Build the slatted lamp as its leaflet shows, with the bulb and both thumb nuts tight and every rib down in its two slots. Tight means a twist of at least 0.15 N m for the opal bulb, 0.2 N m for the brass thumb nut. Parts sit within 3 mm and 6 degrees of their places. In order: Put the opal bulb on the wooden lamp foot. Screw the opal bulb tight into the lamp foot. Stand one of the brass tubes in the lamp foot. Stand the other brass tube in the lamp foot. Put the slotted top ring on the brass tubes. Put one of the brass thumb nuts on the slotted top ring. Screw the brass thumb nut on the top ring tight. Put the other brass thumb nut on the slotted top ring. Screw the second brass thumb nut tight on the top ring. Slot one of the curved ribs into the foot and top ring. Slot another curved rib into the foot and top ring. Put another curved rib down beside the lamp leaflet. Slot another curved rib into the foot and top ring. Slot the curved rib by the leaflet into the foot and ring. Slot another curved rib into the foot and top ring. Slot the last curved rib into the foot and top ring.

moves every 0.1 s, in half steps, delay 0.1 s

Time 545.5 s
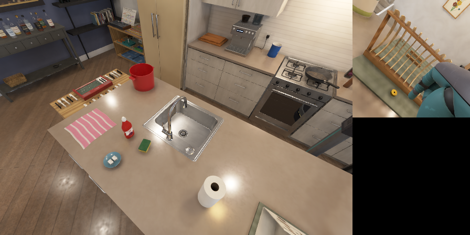C550 R776705221494599490447488416019t515521622i515574623m506537587r491531579l482532570e806663270

R454568441499510502500
R456572440500508500500
R462574442500508500500
R468572443502506501500
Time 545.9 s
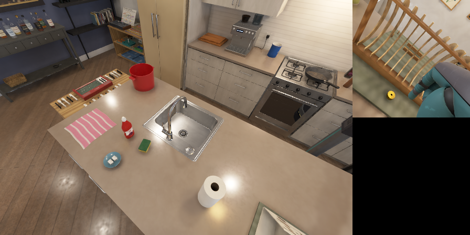C550 R767719209494599491441489420019t515521622i515574623m506537587r491531579l482532570e799675258

R477558455502504501500
R485538468
R494518486
hold
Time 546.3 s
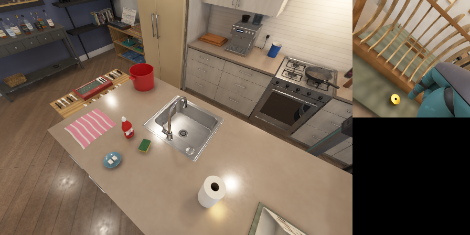C550 R763728202494599492440490421019t515521622i515574623m506537587r491531579l482532570e796682250

hold
hold
R497500501501500498500
hold
hold
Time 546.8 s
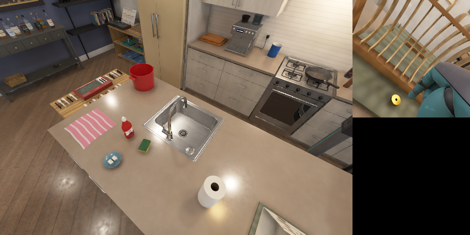C550 R763728202494599492440490421019t515521622i515574623m506537587r491531579l482532570e795682250

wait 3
R500500500
hold
R500500500
hold
hold
R494504494500496500500t500502500
R490512486500490500500t500504499
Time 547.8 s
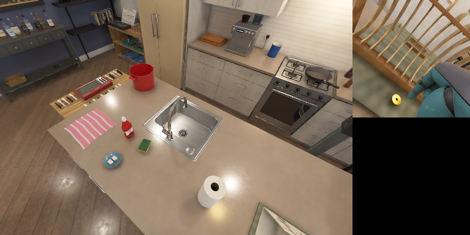C550 R763729202494599492441490420018t515522622i515574623m506537587r491531579l482532570e795682250

R486520479501482498500t501515497i501488499m500499498r500499497l500500498
R483524476503478499500t500501500i500500501m500500501r500500499l500500501
R481526475503478499500t500501500i500499500m500500501l500500501
R482528477503478499500t499493502i499504501
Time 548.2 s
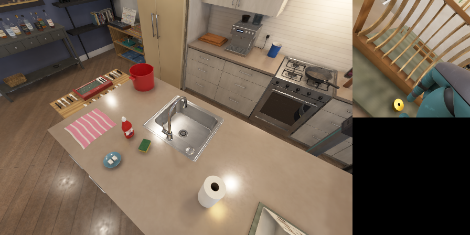C550 R760733197496600493452492412011t515527621i516571623m506536587r491531578l482532570e788686246

R483528480501480498500t500496501
R483530480501480498500
R483534480503482499500
R485534482503486499500
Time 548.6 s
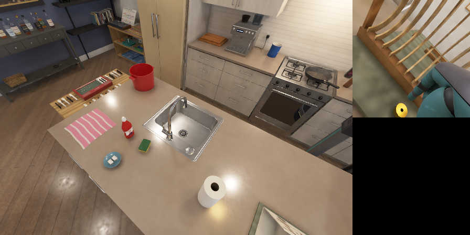C550 R757740193498600494466494406015t515524622i515571623m506536587r491531578l482532570e780691242

R489526488501490498500
R494516494500494500500
hold
R498502499
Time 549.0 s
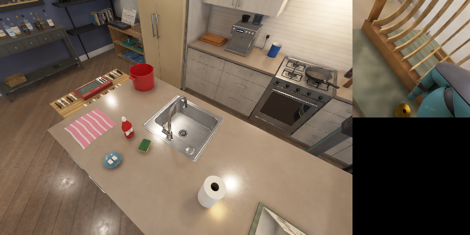C550 R755744191498600495470494405015t515524622i515571623m506536587r491531578l482532570e777695240

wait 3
R500502500
R500506500
R499508502
R499510502
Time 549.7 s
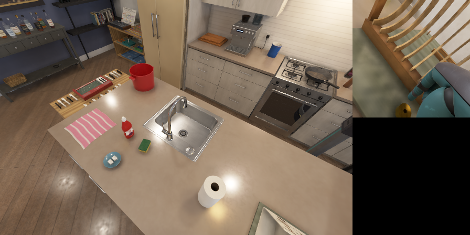C550 R755745191498600495470494405015t515524622i515571623m506536587r491531578l482532570e777696240

R498510499
R498510499
R500508500
hold
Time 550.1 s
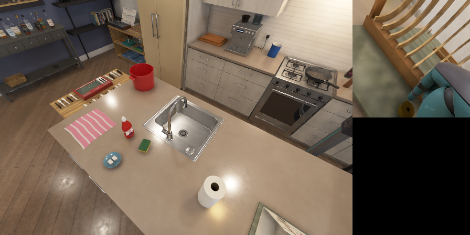C550 R755747191498600495470494405015t515524622i515571623m506536587r491531578l482532570e777697240

hold
hold
Rt500504500i500493499
Rt500505500i501491499
Ri501493499
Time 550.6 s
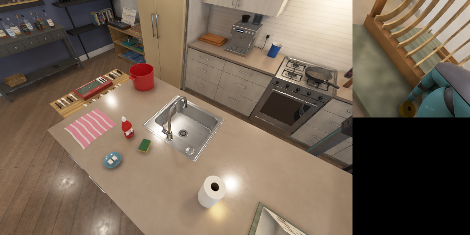C550 R755747191498600495470495405011t515525622i515566623m506536587r491531578l482532570e777697240

Rt500506500i500498500
Rt501504499i500501500m500500499
Rt501509497i500495499m500499497r500499497l501500498
Rt502514495i502488497m500498496r500499496l501499496
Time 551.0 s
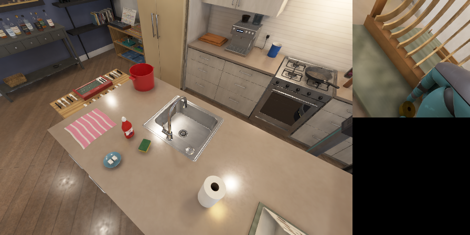C550 R755747191498600495470495405008t515528622i515566623m506536586r491531578l482532570e777698240

R498500499t501511497i502489498m500498496l502499496
Rt501505499i501494499m500498496r500499496l502499496
Rt500504499i500496499m500498496r500499496l501500496
Rm500499496r500499496l501499496
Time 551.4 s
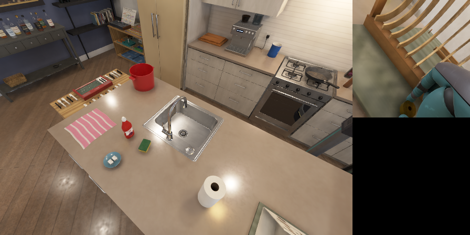C550 R755747191498600495470494405006t515528622i516565622m506534581r491530574l483531564e777698240

Rm500499496r500499496l500500497
Rm500499496r500499496l500500498
hold
Rm500500497r500500496
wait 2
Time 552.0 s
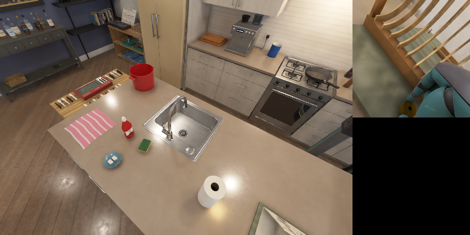C550 R755747191498600495470494405006t515528622i515565622m507533575r492529568l483531560e777698240

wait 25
R499490502
R501482504
R502472507
R506470508
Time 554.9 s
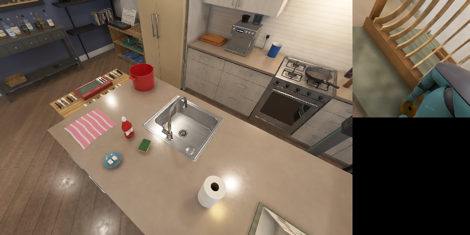C550 R755744191498600494470494405006t515528622i515565622m507533575r492529568l483531560e778695241

R507468511
R509470511
R510470516
R513472519
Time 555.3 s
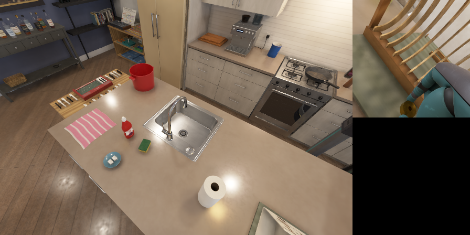C550 R758737194498600494470494405006t515528622i515565622m507533575r492529568l483531560e780689243

R514474521
R514476521
R511480518t499504499i501495499m500500499r500500497
R508486515
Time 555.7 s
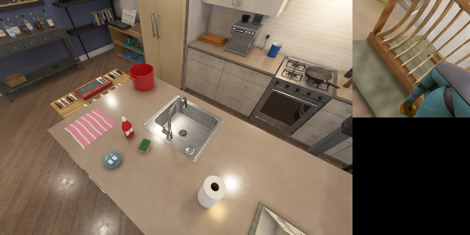C550 R761733198498600494470494405006t515528622i515565622m507533575r492529568l483531560e783685247

hold
hold
hold
hold
hold
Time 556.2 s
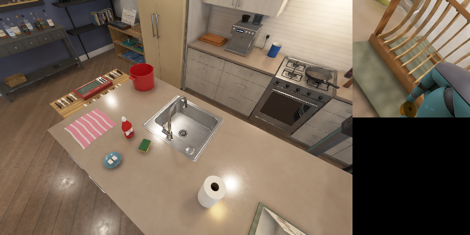C550 R761732199498600495470494405006t514528622i516564622m507533574r492529567l483531560e783684248

R508486515
R517470531
R530452545500502500500t501505499
R538440552
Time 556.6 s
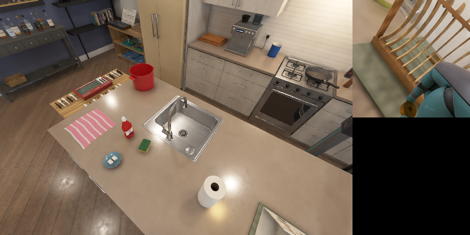C550 R765727204498600494470494405006t514528622i516564622m507533574r492529567l483531560e787680253

R541436555501502498500t502506499
R539438556501502498500t502508498i501493499m500500498r500500497l501500499
R537442556t502509498i501492499m500500497
R535440553502504501500t501510497i501490498r500500496l501500498
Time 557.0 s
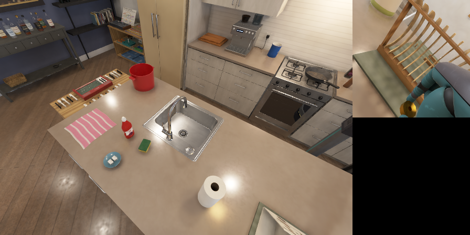C550 R774714216498600494468494405005t515529622i516564623m507533573r492529566l483531558e796669265

R536440551t501511496i501488497m500499498
R537440549503502499500t501513496i502487497
R537440549501502498500
R536438551501504498500i502487497m500500499
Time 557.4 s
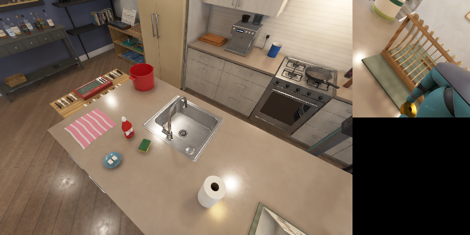C550 R783699228498600495466494406004t515529621i516563622m507532571r492529565l483531557e805658274

R540440553t501514496
R541444549503502499500
R544446547503502499500
R543444549503502499500t502514496i502486496
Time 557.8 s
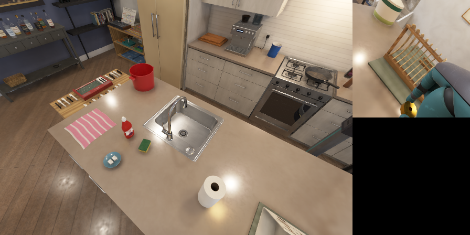C550 R792688238498600495464495407003t514530622i516564622m507533570r492529565l483531557e814648284

R542444551503502497500
R544446552505504497500
R546446553
R547446551503502499500
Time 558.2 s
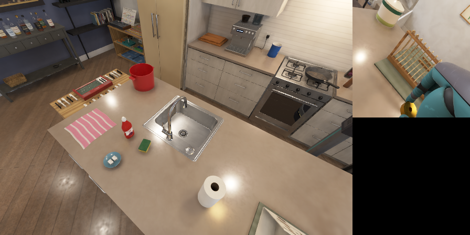C550 R801677248499600497462497408003t514529622i516563622m507533570r492529565l483531557e823639294

R546446553503502499500
R548446553503504497500
R548448553505504497500
R546452548505504497500
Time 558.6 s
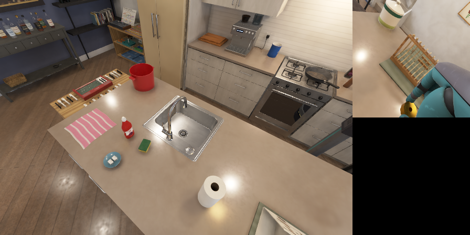C550 R811666259499600499459498409003t514529622i516563622m507533570r492529565l483531557e833630303

R535462541
R523474528503502499500t503515496i501487497
R510486514
Rt503512496i501489497r500500498
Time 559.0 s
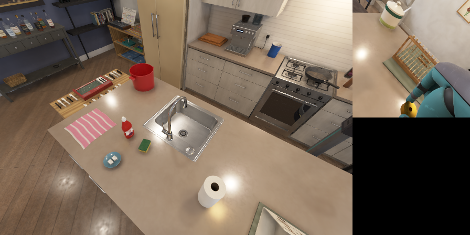C550 R818660266499600500458500409003t515530622i516564622m507533570r492529565l483531557e839625308

R496498499501500498500t502506498i501493498
Rt501505499i501494499m500500501r500501499l500500501
R498500499m500500502l500500502
Rm500500503r499501500l501500503
